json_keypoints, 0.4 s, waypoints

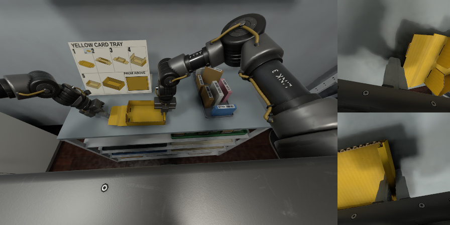R 467 7 18, 0 9 -100, 2 -100 -9, 9. L 459 326 24, 1 -42 -91, 2 -91 42, 0. Base. Head -3 58. Camera 119 -3 580, 53 -3 -85, -5 -100 0
{"right": {"points": [466.9, -4.1, 137.1, 466.8, 21.4, 19.0, 467.3, -7.1, 16.3]}, "left": {"points": [458.1, 376.2, 133.1, 459.5, 316.7, 28.4, 459.0, 334.9, 20.0]}, "base": [0.0, 0.0, 0.000], "head": [-0.052, 1.014]}

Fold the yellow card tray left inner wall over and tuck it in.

{"right": {"points": [467.2, -1.2, 136.0, 467.0, 17.6, 17.0, 467.3, -2.6, 15.6]}, "left": {"points": [458.6, 369.0, 131.9, 460.0, 309.4, 27.3, 459.6, 327.6, 18.8]}, "base": [-0.1, 0.0, 0.000]}
